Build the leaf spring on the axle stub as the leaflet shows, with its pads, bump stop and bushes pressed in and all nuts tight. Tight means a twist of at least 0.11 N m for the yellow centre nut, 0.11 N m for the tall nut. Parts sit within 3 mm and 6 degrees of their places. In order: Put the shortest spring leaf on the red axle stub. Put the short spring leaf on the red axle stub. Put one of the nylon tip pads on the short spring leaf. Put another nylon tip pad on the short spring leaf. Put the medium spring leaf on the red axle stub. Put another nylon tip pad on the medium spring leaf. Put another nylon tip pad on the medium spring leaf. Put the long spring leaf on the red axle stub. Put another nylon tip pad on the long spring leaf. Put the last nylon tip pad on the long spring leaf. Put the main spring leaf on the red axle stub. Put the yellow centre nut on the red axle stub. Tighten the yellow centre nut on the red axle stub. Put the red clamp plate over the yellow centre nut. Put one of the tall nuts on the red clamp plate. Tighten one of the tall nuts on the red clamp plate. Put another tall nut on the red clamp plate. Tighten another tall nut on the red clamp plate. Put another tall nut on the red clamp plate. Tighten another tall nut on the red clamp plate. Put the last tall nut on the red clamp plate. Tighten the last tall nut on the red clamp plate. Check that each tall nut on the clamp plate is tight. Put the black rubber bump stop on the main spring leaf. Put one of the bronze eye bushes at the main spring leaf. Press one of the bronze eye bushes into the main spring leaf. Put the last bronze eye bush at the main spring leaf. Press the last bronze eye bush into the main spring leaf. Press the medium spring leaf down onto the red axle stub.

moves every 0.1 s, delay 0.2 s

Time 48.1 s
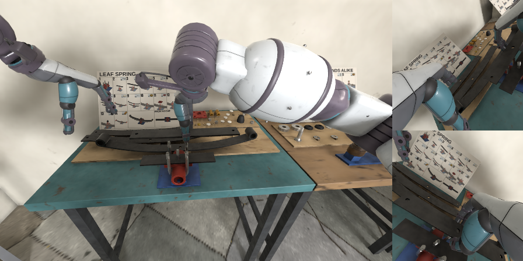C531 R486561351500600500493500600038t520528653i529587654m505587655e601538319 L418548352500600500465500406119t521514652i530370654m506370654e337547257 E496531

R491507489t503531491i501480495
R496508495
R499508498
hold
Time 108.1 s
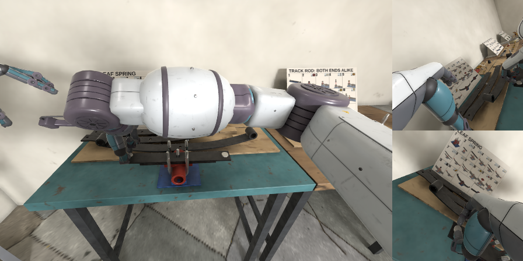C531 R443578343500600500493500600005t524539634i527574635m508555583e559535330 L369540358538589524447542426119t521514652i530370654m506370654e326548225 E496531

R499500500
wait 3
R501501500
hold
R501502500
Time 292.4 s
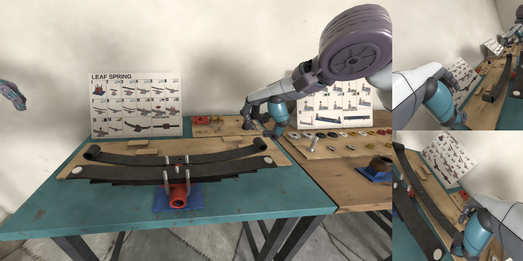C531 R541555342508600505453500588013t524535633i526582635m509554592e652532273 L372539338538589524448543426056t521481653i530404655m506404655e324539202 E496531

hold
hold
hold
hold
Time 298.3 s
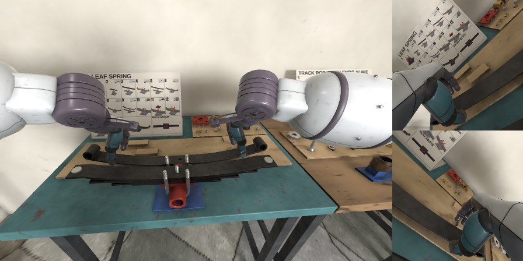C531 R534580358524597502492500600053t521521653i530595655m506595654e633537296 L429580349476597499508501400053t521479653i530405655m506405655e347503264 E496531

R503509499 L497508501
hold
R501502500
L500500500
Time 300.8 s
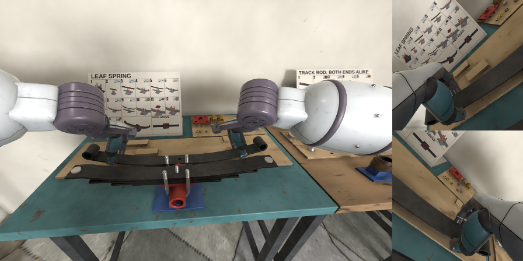C531 R535583357524597502492500600039t522525653i530584655m505584655e634539295 L428583349476597498508500400039t522475653i530416654m506415654e346504263 E496531

R500487499e498491501 L501485499
R499487500 L502485499e500498499
R499489500 L502489499
L501494499
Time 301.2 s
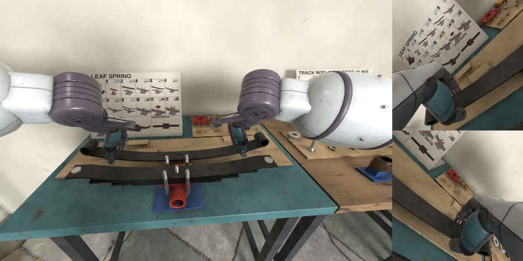C531 R535579357524597502492500600039t522525653i530584655m506584654e634537295 L428578349476597499508500400039t522475653i530416654m506415654e346502262 E496531

hold
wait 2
R499493498 L501493499
R499488498 L501488499
R499482498 L501482499
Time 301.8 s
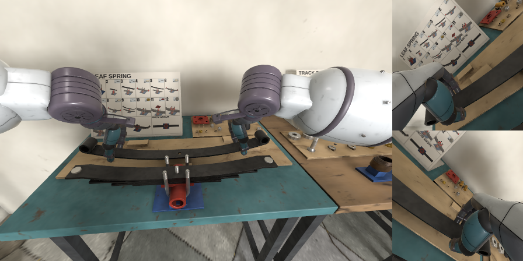C531 R535577357524597502492500600039t521525653i530584655m506584654e634536295 L428577349476597499508500400039t521475653i530416654m506415654e346503262 E496531

R499478498 L500478499
R499472498 L501473499
R499468498 L501470498
R500468497e497484501 L502469496
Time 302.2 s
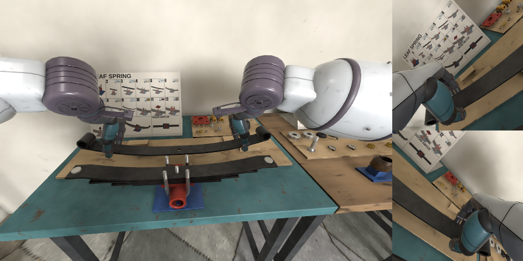C531 R535572357523597502492500600039t521525653i530584655m506584654e634534295 L428572349476597499508500400039t521475653i530416654m506415654e346500261 E496531

R501470495 L502471494
R501475490 L502475489e498495493
R500481485 L501481483
R500488479 L501489477
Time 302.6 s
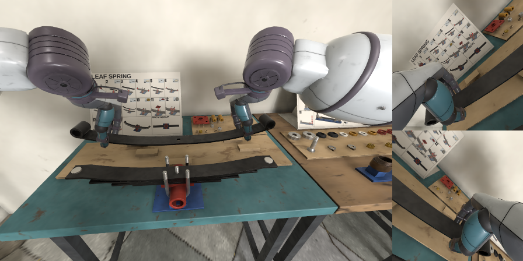C531 R535561356524597502493500600039t521525653i530584655m506584654e633529295 L428561348476597499508501400039t521475653i530416654m506415654e346496258 E496531

R500493474 L502494474
R501497470e506494493 L503497472
R502499469 L504498471
R501499469 L503498469e493503489
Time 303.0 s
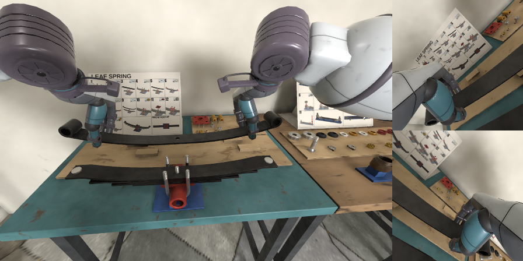C531 R535556348523597502492500600039t521525653i530584655m506584654e635527294 L429556339476597499508501400039t521475653i529416654m506415654e344496253 E496531

R500500470 L502499469
R499500475 L502499474
R500502480 L502501480
R500504486 L502504486
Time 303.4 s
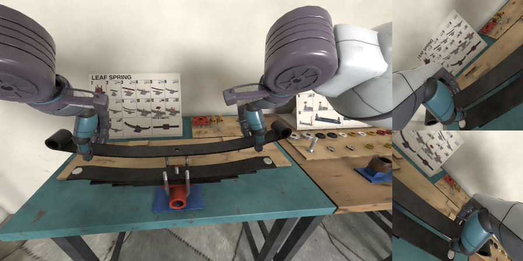C531 R536558336523597502492499600039t521525653i530584655m506584654e637527291 L429558328476597499508501400039t521475653i529416654m506415654e341498248 E496531

R500504491 L502504491
R499502496 L501502496
hold
L501498499
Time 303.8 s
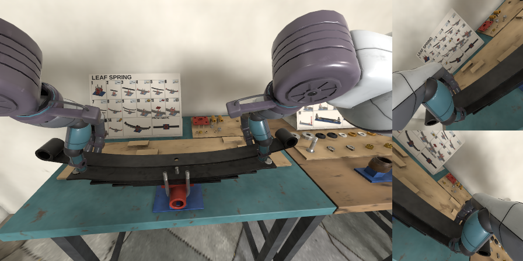C531 R536560330523597502492500600039t521525653i530584655m506584654e638527290 L429560321476597499508501400039t521475653i529416654m506415654e339499246 E496531

hold
hold
R499499499 L501499500
R499501499 L501501501
R499503499 L501504500
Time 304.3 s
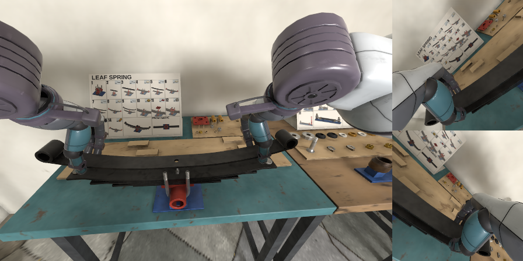C531 R536560330524597502492500600039t521525653i530584655m506584654e638528290 L429560321476597499508501400039t521475653i529416654m506415654e339499246 E496531

R499505499 L501504500
R499505499 L501504499
R499504499 L502504499
R499503499 L502504499
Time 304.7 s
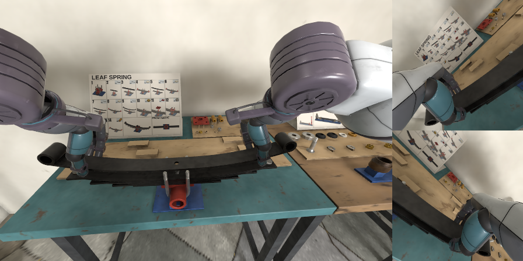C531 R536563329524597502492500600039t521525653i530584655m506584654e639529290 L429563321476597499508500400039t521475653i529416654m506415654e339499246 E496531

R499502500 L501502500
L501500500
hold
hold
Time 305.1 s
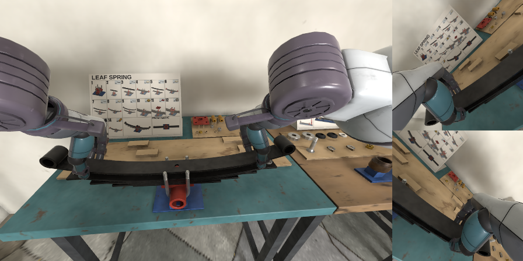C531 R536565329524597502492500600039t521525653i530584655m506584654e639530290 L429565321476597499508501400039t521475653i529416654m506415654e339500247 E496531

Lt502469492i500519495m500510497
R499498499
R499499499 L501499500
R499500499 L501500500
R499502500 L501501499
R499503500e500498500 L501502499
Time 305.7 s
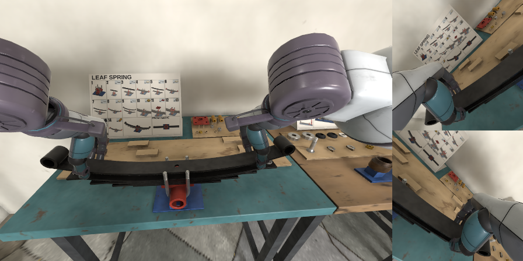C531 R536565329524597502492500600039t521525653i530584655m506584654e639530290 L429565321476597499508501400039t521474653i530415655m506415655e339500247 E496531

R499503499 L501503499
R499502499 L501503500
R499502499 L501502500
R499503499 L501502500
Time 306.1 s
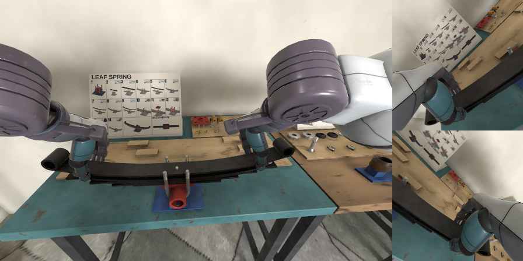C531 R536567329524597502492500600039t521525653i530584655m506584654e639530289 L429567321476597499508501400039t521474653i530415655m506415655e339501247 E496531

R499503500 L500502500
R499501500 L500501500
hold
R500498499 L501498499
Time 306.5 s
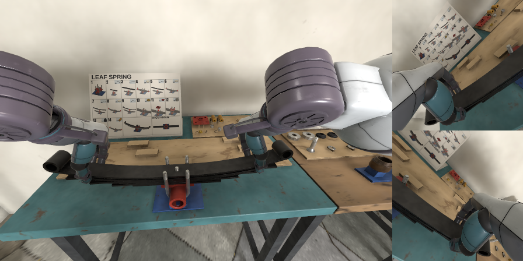C531 R536569329524597502492500600038t521525653i530584655m506584654e639531289 L429569321476597499508501400039t521474653i530415655m506415655e339501247 E496531

hold
hold
R499499500 L501499500
hold
R500499500 L501499500
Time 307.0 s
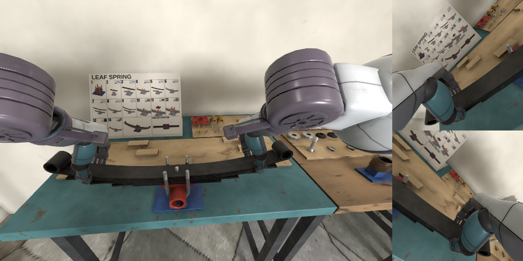C531 R536569329524597502492500600038t521525653i530584655m506584654e639531289 L429569321476597499508501400039t521474653i530415655m506415655e339502247 E496531

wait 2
R500501500t502516497i500490497m500495498 L500501499t501484497i500510497m500505498
Rt500499500i500499500m500499500 Lt500501500i500501500m500501500
Ri500501500m500501500 Li500499500m500499500
L500501500t500501500
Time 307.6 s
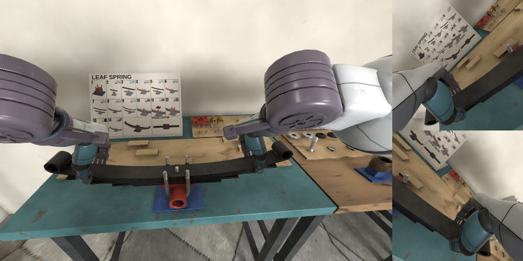C531 R536569329524597502493500600038t521525653i530584655m506584654e639531290 L429569321476597499508501400039t521474653i530415655m506415655e339502248 E496531

Rt500500499i500501500m500501500 Li500499500m500499500
Rt500499500i500501500m500501500 Lt500501500i500499500m500499500
Rt500496500i500505500m500506500 Lt500505500i500495500m500495500
Rt500493500i500512500m500512500 Lt501508499i500489499m500489499
Rt500496500i500510500m500510500 Lt501505500i500491500m500491500
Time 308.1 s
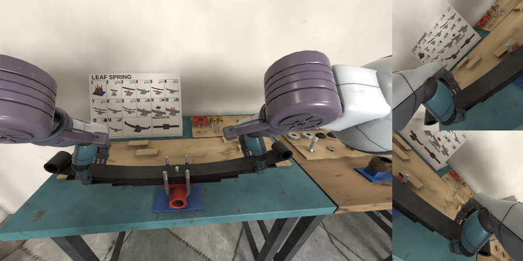C531 R536570330524597502492500600043t521522653i530586655m506586654e639532290 L429569321476597499508501400043t521477653i530413655m506413655e339502248 E496531

Rt500499500m500505500 Lt500501500i500495500m500495500
Rt500502500i500501500 Lt500498500
Lm500501500
Rt500502500
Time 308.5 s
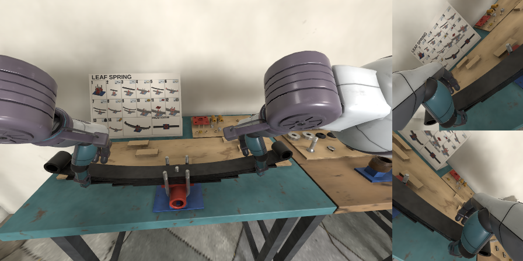C531 R536570330524597502492500600058t521518653i530597655m506597655e639532290 L429569321476597499508501400058t521482653i530403655m506403655e339502248 E496531

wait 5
R500499500
hold
hold
hold
R499497500 L501497500
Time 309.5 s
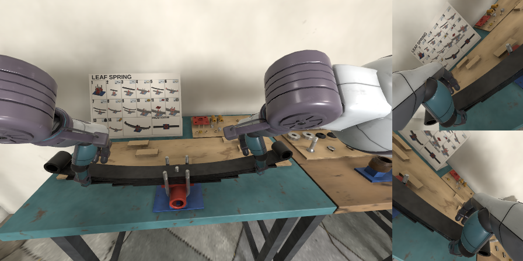C531 R536569330524597502492500600056t521520653i530597655m506597655e639531290 L429569321476597499508501400057t521481653i530403655m506404655e339502248 E496531

R498493500 L501493500
R496488500 L502489500e501498501
R495486500 L503486500
R495485500 L504485501
R497486500 L504486501
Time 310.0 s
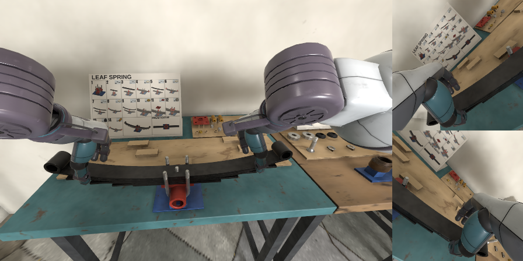C531 R535567329524597502492500600056t521520653i530597655m506597655e638530291 L430567321476597499508501400057t521481653i530403655m506404655e339501248 E496531

R499487500e497489501 L503487501
R499490499e499486499 L503490500
R499494499 L502494500
R499497500
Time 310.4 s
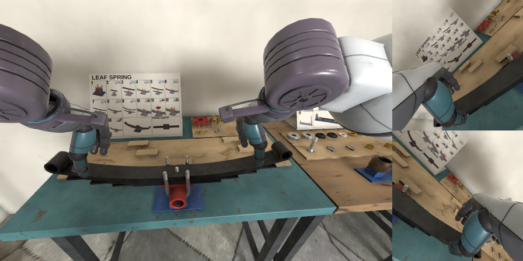C531 R534561329524597502492500600056t521520653i530597655m506597655e636526292 L431561321476597499508501400057t521481653i530403655m506404655e340498248 E496531

hold
hold
hold
Rt500496501i499505501m500494498
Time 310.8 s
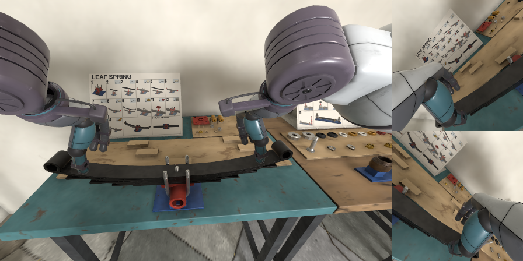C531 R533559329524597502492500600056t521520653i530597655m506597655e636524292 L432559321476597499508501400057t521481653i530403655m506404655e341497248 E496531

Rt500486502i496516502m500475485
Rt501478501i494524500m501465466
Rt501476499i493523498m502466449
Rt500480497i495517496m502483457
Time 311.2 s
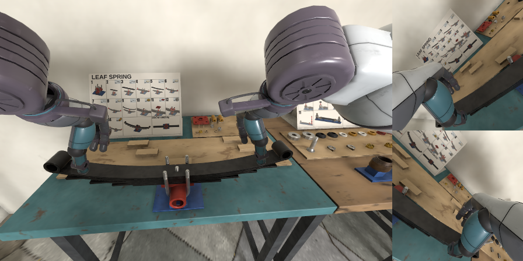C531 R533559329524597502492500600065t521507655i526613657m506572638e636524292 L432559321476597499508501400057t521481653i530403655m506404655e341497248 E496531

Rm501494478
Rm501498492
Rm500500496
hold
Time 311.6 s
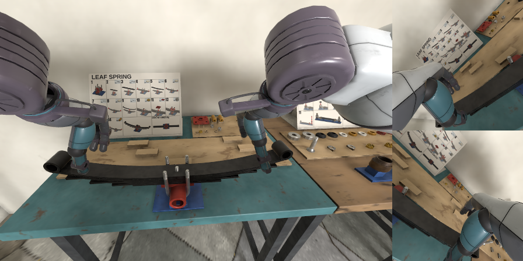C531 R533559329524597502492500600083t521488652i522629653m508554597e636524292 L432559321476597499508501400057t521481653i530403655m506404655e341497248 E496531

hold
R498500506500499500500t500503501i500490502m500500499 L499499502500502500500
R496499512500498501500t500506501i500487502 L498497504501504499500
R494499518500497502500t500509501i500486501 L497495507502505498500
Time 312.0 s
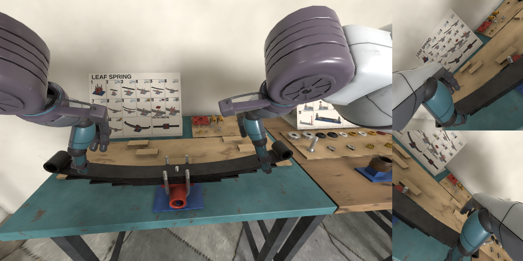C531 R533559329524597502492500600084t521487652i522629653m508555594e636524292 L432559322476597499507501400057t521481653i530403655m506404655e341497248 E496531

R493499523500496503500t500510500i500489500 L497494509502506498500
R492500529500495503500t500510500i500490500e499503502 L496493511502508497500
R491501534501494504500t500511500i500490497 L496492512502509497500
R489501537501494504500t500511500i500489491 L495491514503510496500
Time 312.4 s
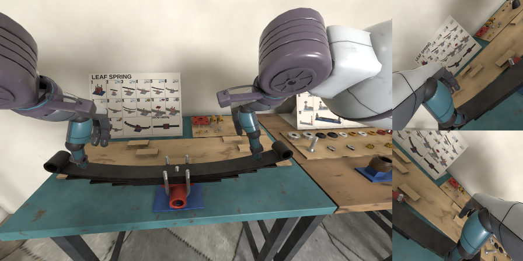C531 R531558338521598502487500599064t521498653i522611655m508554593e636525293 L431557325478598503499503400057t521481653i530403655m506404655e339499245 E496531

R488503540501493504500t500510499i501490486 L495490515504511496500
R487505541501493505500t501510494i503491484e492508508 L494490516504512496500
R486507540500493505500t502511485i503491489 L493491517503513496500
R485509539500493504500t503511482i502491495 L491494517503513495500
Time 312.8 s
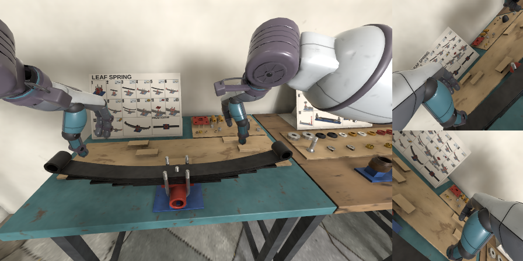C531 R526560354516599504478499598044t521511653i523596643m508554593e633528296 L429553331484598510484507402057t521481653i530403655m506404655e335504240 E496531

R484512538501493504500t501508486i501490499 L490496517503512495500
R484516537501493504500t500508493i500495500e489511510 L488501516502512495500
R485517538501494504500t500509498i501496500 L487504516501513494500
R484517537501494504500t500509500i500498500 L486505516502513494500
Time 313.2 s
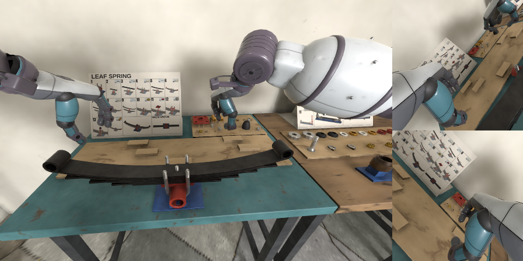C531 R519563370510599504469499595024t524524634i525584635m508554593e628532300 L426550338492598516467512406057t521481653i530403655m506404655e332510234 E496531

R483519537501494504500 L485506516502512495500
R483519537501493504500t500499499i500495499m500500499e484512512 L486506516502512495500e496516495
R484520537501493504500t500497500i500499500m501500500 L487505516502512495500
R484519536501494504500t500501500i500501500m500500501 L487505516502511495500
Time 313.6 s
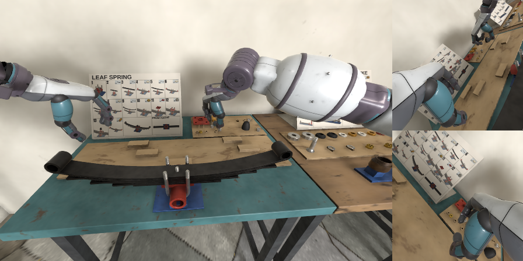C531 R512571386505600505460497592014t524534634i526582635m508554593e622538306 L421553346502598518451517414057t521481653i530403655m506404655e329517230 E496531

R485517534500494504500t500503499i500499499m500500499 L488504515501509496500
R487515530500495503500t501507497i501494497m500500496e484509510 L490505512501508496500
R490514525501495503500t500501500i500501500m499500500 L492504510501508497500
R492515518m500500502 L492503508501507497500
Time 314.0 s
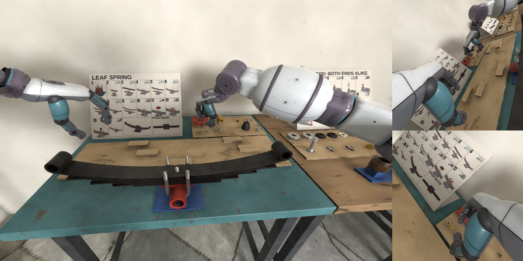C531 R505579401500600504452496588012t524534633i526580634m509554592e614543312 L416555352511598519440522423057t521481653i530403655m506404655e328521230 E496531

R494516513501498502500 L494501507501505498500
R496514507 L495501505501504498500
R499512502 L496501504500503499500
R500510499 L497501503500503499500
